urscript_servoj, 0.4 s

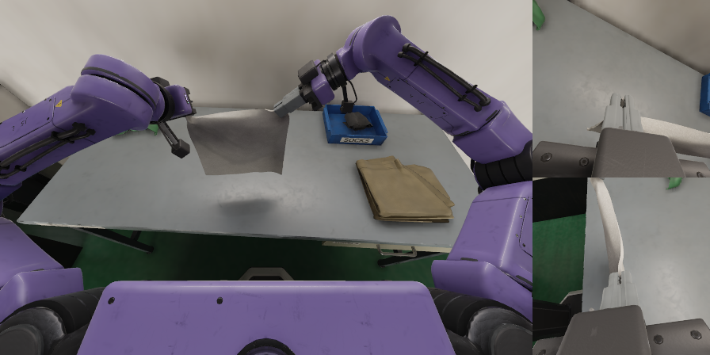R joints 99 46 100 97 -29 -78 -17, 505 -36 1169, 0 76 -65, 100 0 0, 3. L joints 100 63 109 132 -78 -109 115, 495 197 1173, 75 1 -66, 16 -97 17, 4. Torso joints 750. Base. Head 0 57. Camera 120 0 1452, 54 0 -84, 0 -100 0
servoj([1.7346, 0.7995, 1.7524, 1.6940, -0.5075, -1.3581, -0.2949]) # right
rq_move(247) # right
servoj([1.7456, 1.0963, 1.9027, 2.3077, -1.3670, -1.9093, 2.0137]) # left
rq_move(244) # left
set_torso([0.750])
set_base([0.000, 0.000, 0.0000])
set_head([0.0003, 1.0003])

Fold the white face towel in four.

servoj([1.7169, 0.6785, 1.7480, 1.4138, -0.4804, -1.4521, -0.4356]) # right
rq_move(250) # right
servoj([1.6764, 0.9514, 1.8861, 2.0849, -1.5094, -1.8399, 1.9057]) # left
rq_move(255) # left
set_base([0.000, 0.000, -0.0002])
